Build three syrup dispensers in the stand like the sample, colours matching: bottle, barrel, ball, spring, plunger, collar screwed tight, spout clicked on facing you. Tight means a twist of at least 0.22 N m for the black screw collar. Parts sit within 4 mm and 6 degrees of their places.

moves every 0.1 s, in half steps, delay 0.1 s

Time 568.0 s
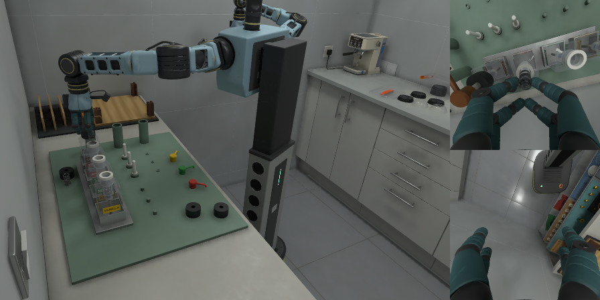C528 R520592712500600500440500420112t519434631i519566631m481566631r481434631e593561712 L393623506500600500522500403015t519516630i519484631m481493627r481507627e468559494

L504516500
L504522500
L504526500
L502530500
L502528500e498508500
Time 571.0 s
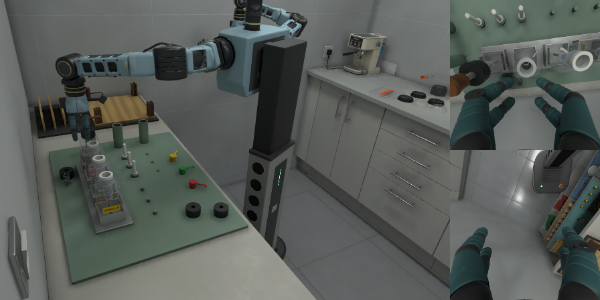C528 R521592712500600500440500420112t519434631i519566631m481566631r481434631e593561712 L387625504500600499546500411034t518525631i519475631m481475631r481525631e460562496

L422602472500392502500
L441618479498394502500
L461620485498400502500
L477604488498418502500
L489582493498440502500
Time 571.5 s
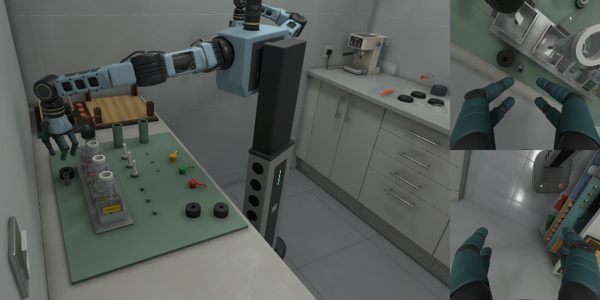C528 R520592712500600500440500420112t519434631i519566631m481566631r481434631e593561712 L373646499501600500593499463034t518525631i519475631m481475631r481525631e445571505

L496554496498464504500
L500528498
L502510500500492502500
L502502500
hold
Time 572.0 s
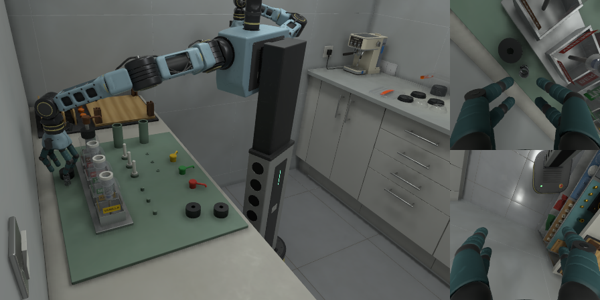C528 R520592712500600500440500420112t519434631i519566631m481566631r481434631e593561712 L372655499500600500599500484034t518525631i519475631m481475631r481525631e443573507

hold
hold
L500512502500510500500
L496528502500516500500
L496544502500520500500
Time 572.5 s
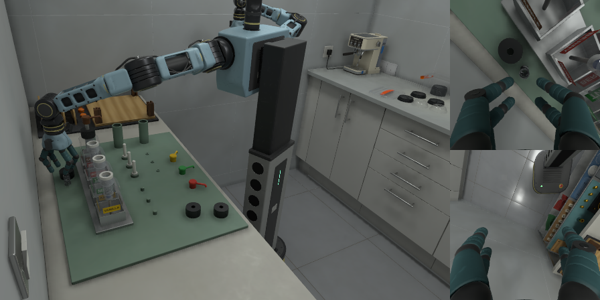C528 R521592712500600500440500420112t519434631i519566631m481566631r481434631e593561712 L371657499500600500598500481034t518525631i519475631m481475631r481525631e442574508

L498550502500518500500
L502548502
L502538500
hold
L502510500500502502500
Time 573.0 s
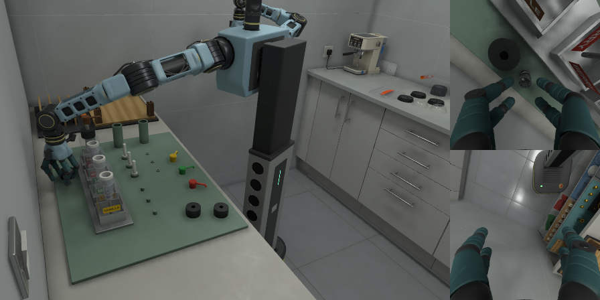C528 R520592712500600500440500420112t519434631i519566631m481566631r481434631e593561712 L371666499500600500596500473034t518525631i519475631m481475631r481525631e439579512

hold
hold
hold
Lt500495500i500506499m500505500r500494500
Lt500489500i500512499m500511500r500488500
Lt500489500i500512500m500511500
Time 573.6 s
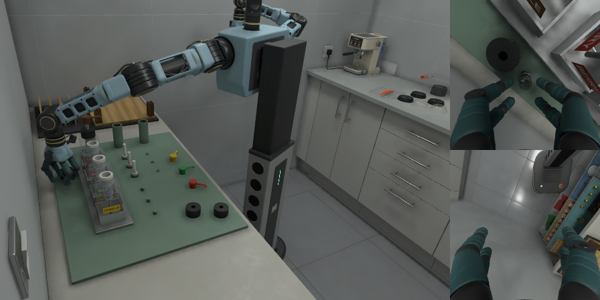C528 R520592712500600500440500420112t519434631i519566631m481566631r481434631e593561712 L370666499500600500596500472029t518523631i519477631m481477631r481522631e439579512

Lt500499500i500503500m500502500r500497500
Lt500497499i500507498m500506498r500494498
Lt500494497i500512495m500509496r500491496
L502494500t500492497m500510496r500490495
L504476500500502500500t500491497i500512496m500509497r500491497
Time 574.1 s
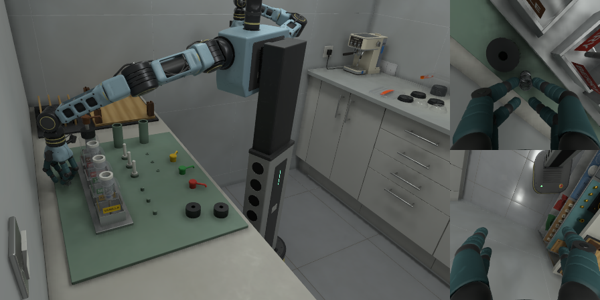C528 R520592712500600500440500420112t519434631i519566631m481566631r481434631e593561712 L370666499500600500596500472016t518517630i519485631m481489629r481510629e439579512

L504450498500504500500
L510416497500512500500m500503499r500497499
L517390493500520500500i500513495
L531374484500528500500
L546370478500530500500e565448445
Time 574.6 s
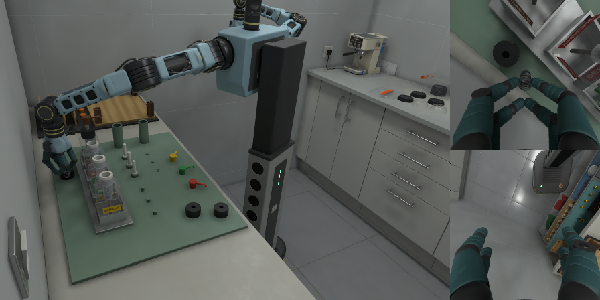C528 R520592712500600500440500420112t519434631i519566631m481566631r481434631e593561712 L372653499499600500594500466015t518516630i519484631m481493628r481506627e445571505

L561374471500532500500e577452446
L571382466500532498500
L586394459500532498500
L596406453500532498500
L606418448500532498500
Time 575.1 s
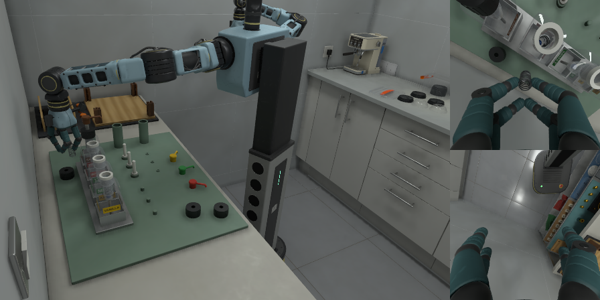C528 R520592712500600500440500420112t519434631i519566631m481566631r481434631e593560712 L384629492499600499584500446015t518516630i519484631m481493628r481506627e462561495

L609430446500530498500
L604456450502528498500e596476480
L590484457502526498500e581488486
L563512471
L533528485500510498500
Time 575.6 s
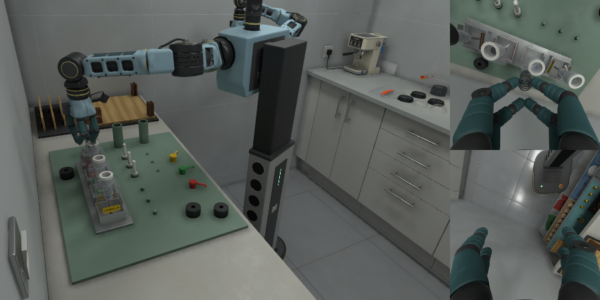C528 R521592712500600500440500420112t519434631i519566631m481566631r481434631e593561712 L404619482499600500572500430015t518516630i519484631m481493628r481506627e481556491

L513526493
hold
hold
hold
hold
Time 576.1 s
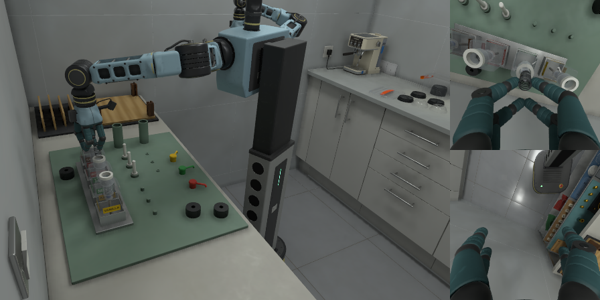C528 R520592712500600500440500420112t519434631i519566631m481566631r481434631e593561712 L406623481500600500570500428015t518516630i519484631m481493628r481506627e482556491

L504500502502500500500
L504504502
L504510502502500498500
L504516502
L502524500
L502528500
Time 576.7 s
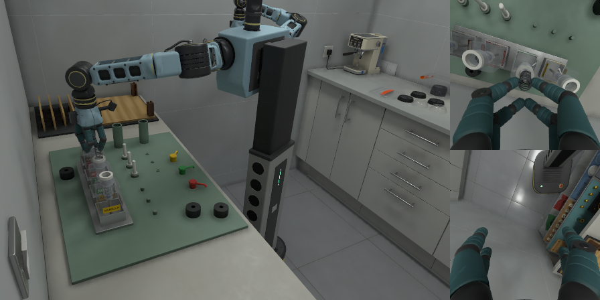C528 R521592712500600500440500420112t519434631i519566631m481566631r481434631e593561712 L407625481501600501570500428015t518516630i519484631m481493628r481506627e481557491

L502532500t500493498
L502530500
L502522500
hold
hold
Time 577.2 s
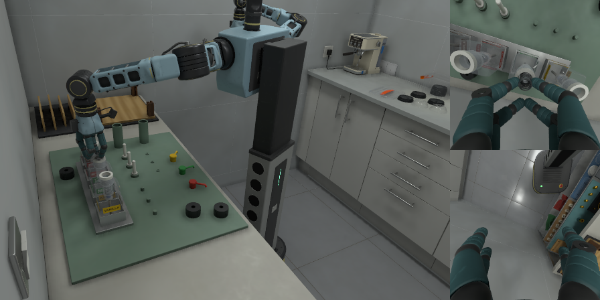C528 R520592712500600500440500420112t519434631i519566631m481566631r481434631e593561712 L407630481501600501570500428015t518516630i519485631m481493628r481506627e480558491

hold
hold
Lt500496499i500507498m500501500r500499500
Lt500499500i500499500m500499500r500499500
Lt500502500i500498500m500498500r500502500
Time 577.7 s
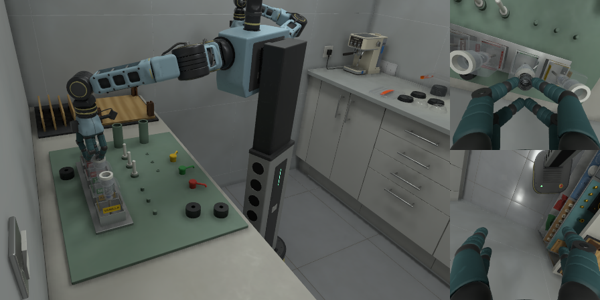C528 R521592712500600500440500420112t519434631i519566631m481566631r481434631e593561712 L407631481501600501570500428016t518516631i519484631m481493628r481506628e480558491

Lt500504500i500496500m500496500r500504500
Lt500509500i500492500m500489502r500512502
Lm500487502r500514502
Lt500504500i500495500m500488502r500513502
Lm500492502r500509502
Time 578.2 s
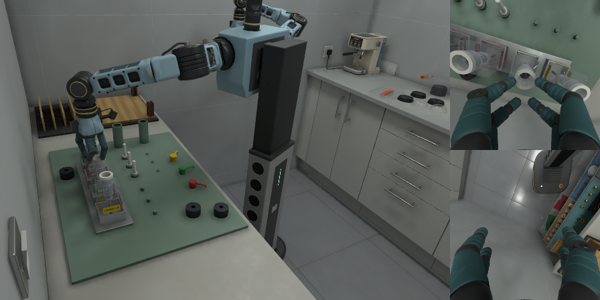C528 R521592712500600500440500420112t519434631i519566631m481566631r481434631e593561712 L407631481501600501570500428032t518525631i519476631m481482629r481517629e480558491

L502488500
L504466502500502500500m500497501r500503501
L515456519500506502500e524492498
L536462547500514502500e544488498
L554482577500518500500r500501500e556486498
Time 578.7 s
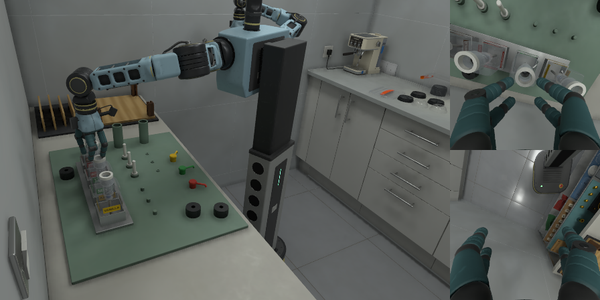C528 R520592712500600500440500420112t519434631i519566631m481566631r481434631e593561712 L407627482501600501569500427033t518525631i519475631m481476631r481524631e481557491

L564508597500522500500e556486500
L559528611500524500500e542490501
L549542620502524500500e524500500
L530548627502524500500
L514552630502524500500
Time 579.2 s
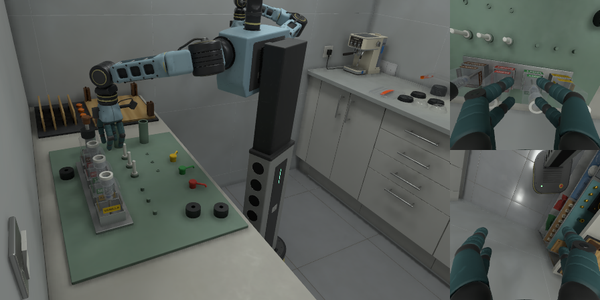C528 R521592712500600500440500420112t519434631i519566631m481566631r481434631e593560712 L418629503500600500556500417033t518525631i519475631m481475631r481525631e491555491

L498550630502524498500
L484550629502524500500
L474550620502524500500
L472554604502522500500
L476556578502518500500
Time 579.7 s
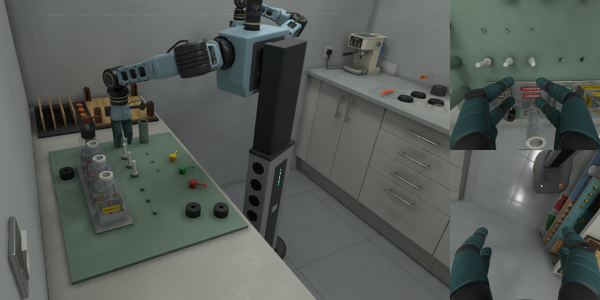C528 R521592712500600500440500420112t519434631i519566631m481566631r481434631e593561712 L416640528500600500542500409033t518525631i519475631m481475631r481525631e475557492

L484552547502512500500e447526510
L492540521
L499522508500504502500
hold
hold
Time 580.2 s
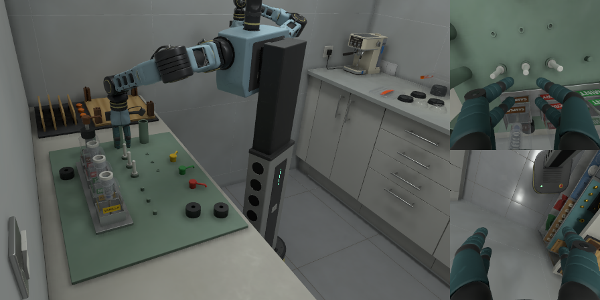C528 R520592712500600500440500420112t519434631i519566631m481566631r481434631e593561712 L413648536500600500535500406033t518525631i519475631m481475631r481525631e468561493

hold
hold
L504516496t500499500i500503499m500503499r500497499
L504532494t500495499i500509498m500508498r500492498
L506550494t500499500i500503500m500502500r500498500
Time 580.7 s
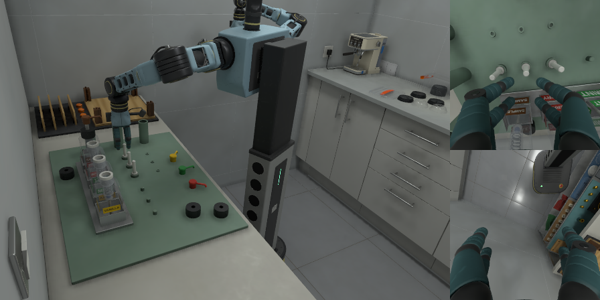C528 R521592712500600500440500420112t519434631i519566631m481566631r481434631e593561712 L413650536500600500535500406032t518524631i519476631m481476631r481524631e468561493

L504556498t500496499i500506499m500506499r500494499
L504554498t500499500i500501500m500501500r500500501
L502544498t500496500i500506499m500506499r500494499
L502526500t500501501i500496501m500497501r500503501
Li500496501
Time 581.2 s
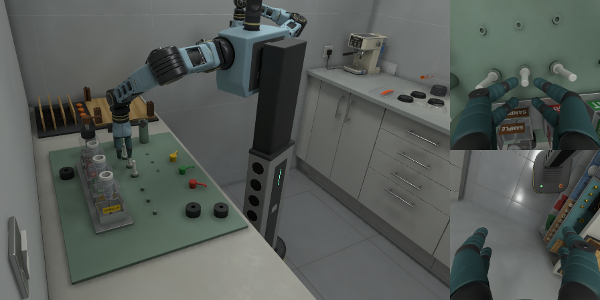C528 R520592712500600500440500420112t519434631i519566631m481566631r481434631e593561712 L414660536500600500535500406021t518520630i519483630m481483630r481518630e463563495

hold
hold
hold
Lt500495500i500504500m500504500r500496500
hold
Lt500495500i500505500m500505500r500495500
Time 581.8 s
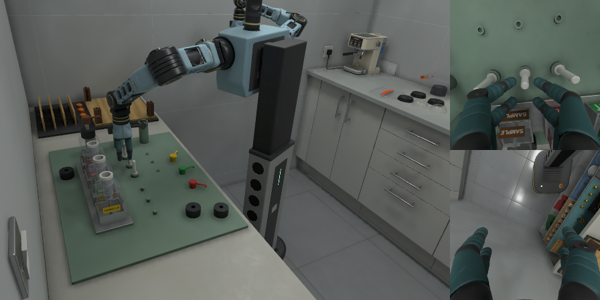C528 R520592712500600500440500420112t519434631i519566631m481566631r481434631e593561712 L414661536500600500535500406021t518518631i519481631m481481631r481519631e462563495

Lt500495500i500505500m500505500r500496500
L502500498t500495500i500504500m500504500r500496500
Lt500495500i500505500m500505500r500496500
Lt500495500i500505500m500505500r500496500
Lt500495500r500496500
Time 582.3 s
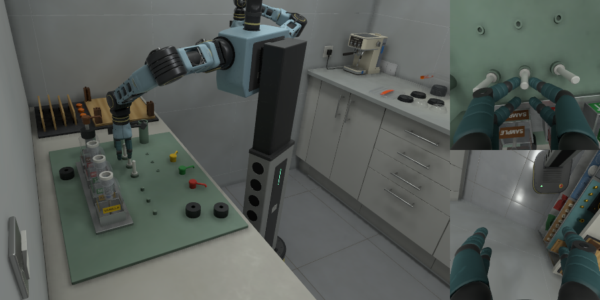C528 R520592712500600500440500420112t519434631i519566631m481566631r481434631e593561712 L414661536500600500535500406009t518512631i519486631m481487631r481514631e462563495

Lt500501500i500499500m500505500r500496500
Lm500505500r500496500
Lt500501499r500498500
Lm500505500r500501500
Lt500495498i500506498m500503498r500496498
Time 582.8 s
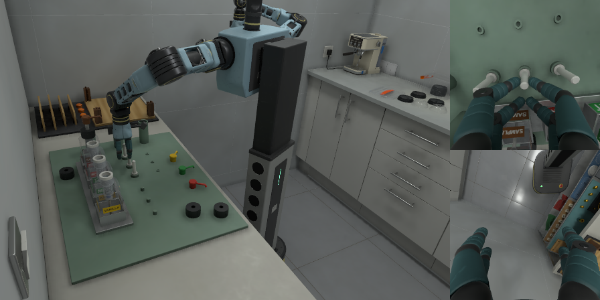C528 R520592712500600500440500420112t519434631i519566631m481566631r481434631e593561712 L414661536500600500535500406011t518513631i519485631m481494631r481510631e462563495

Lt500492497i500511496m500507496r500491496
L502494500t500491496i500515494m500510494r500488494
L502474500t500492497m500509495r500489495
L502450498
L501416490
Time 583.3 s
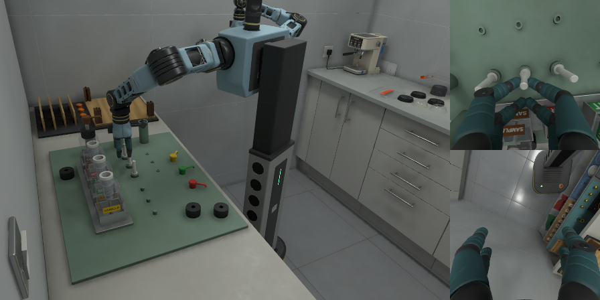C528 R520592712500600500440500420112t519434631i519566631m481566631r481434631e593561712 L414658536500600500535500406007t518510630i519487631m481496629r481507629e464562495

L500388480e558482483
L497372468e564484483
L495366457e563486485
L493372439500500498500e559486489
L490382423e553486492
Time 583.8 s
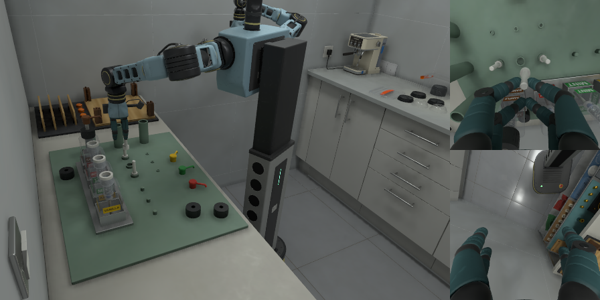C528 R521592712500600500440500420112t519434631i519566631m481566631r481434631e593560712 L413634529499600500535500406007t518510630i519487631m481495629r481507629e476558491

L488402403e549490494
L485422384e541494495
L484436372e526494498
L481446366e514496499
L481450364e504498500
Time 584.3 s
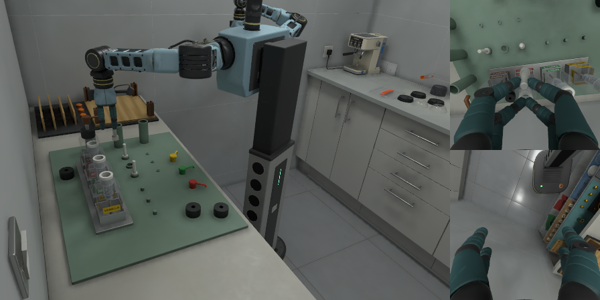C528 R521592712500600500440500420112t519434631i519566631m481566631r481434631e593561712 L409618507500600501535501406007t518510630i519487631m481495629r481507629e484557491

L481456366e494498502
L484476376e488502501
L486500395e484506501
L492522429
L497534462
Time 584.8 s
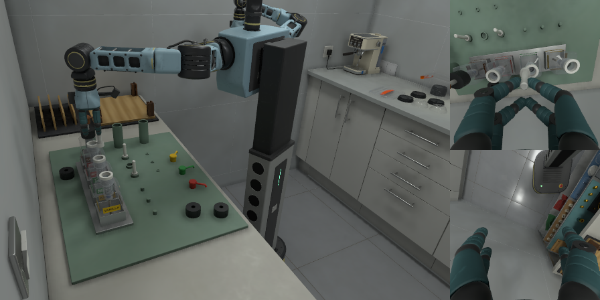C528 R521592712500600500440500420112t519434631i519566631m481566631r481434631e593561712 L406614484500600501535501406007t518510630i519487631m481495629r481507629e482558491

L499528486
L502516496
hold
hold
L502500500
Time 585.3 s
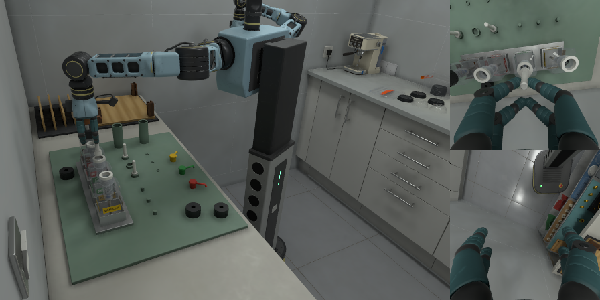C528 R521592712500600500440500420112t519434631i519566631m481566631r481434631e593561712 L405618482500600500535500406007t518510630i519487631m481495629r481507629e481558491

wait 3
L504500500504500502500
L506504498506500504500
L506510498
L504516498
L502524500
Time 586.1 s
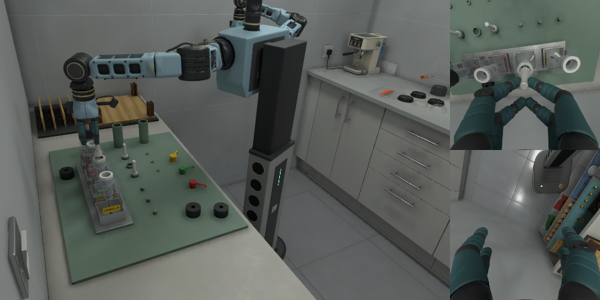C528 R521592712500600500440500420112t519434631i519566631m481566631r481434631e593561712 L406619482499600502535502406007t518510630i519487631m481495629r481507629e482558490

L500532500
L502538502
L502536500
L502526500
hold
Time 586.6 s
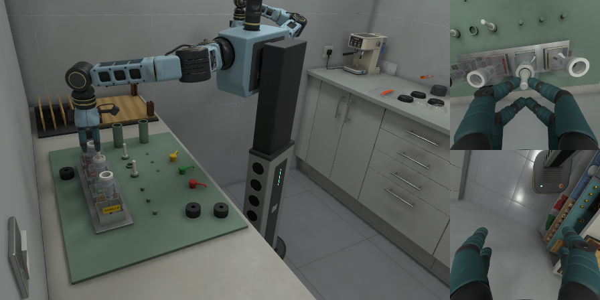C528 R520592712500600500440500420112t519434631i519566631m481566631r481434631e593561712 L406626482498600503535503406007t518510630i519487631m481495629r481507629e482560490

hold
hold
hold
Lt500496499i500507498m500504498r500495498
Lt501500500i500501500m500501500r500501500
Lt500502500i500498500m500498500r500502500
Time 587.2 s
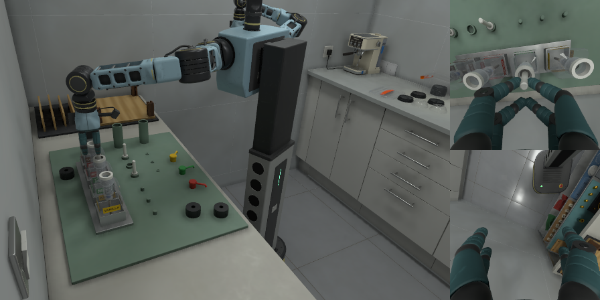C528 R521592712500600500440500420112t519434631i519566631m481566631r481434631e593561712 L406627482498600503535503406007t518511631i519487631m481495630r481507630e481560490

Lt500504500i500496500m500496500r500504500
Lt500510500i500490500m500486501r500511501
Lt500510500m500486501r500511501
Lt500506500i500495500m500488501r500509501
Lt500502500r500505500
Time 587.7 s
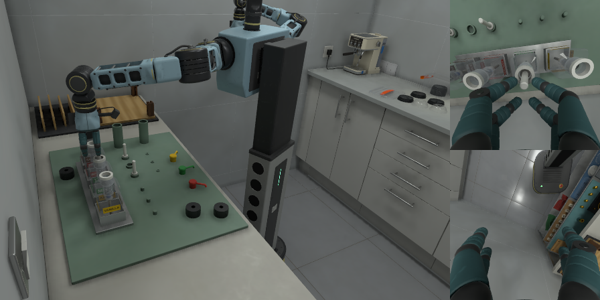C528 R521592712500600500440500420112t519434631i519566631m481566631r481434631e593561712 L406627482498600503535503406026t519521631i519478631m481483631r481518631e481560490

Lr500503500
hold
L502486500m500499500
L502462500
L511442519500506500500e516494499
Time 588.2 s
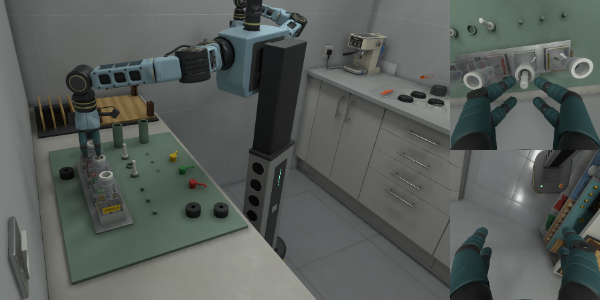C528 R520592712500600500440500420112t519434631i519566631m481566631r481434631e593561712 L406625482498600503535503406028t519522631i519478631m481478631r481522631e482559490

L524434552500514500500
L537448589500522500500
L545472618500526500500
L544492634500528498500e526494500
L537504643500528498500e510502499
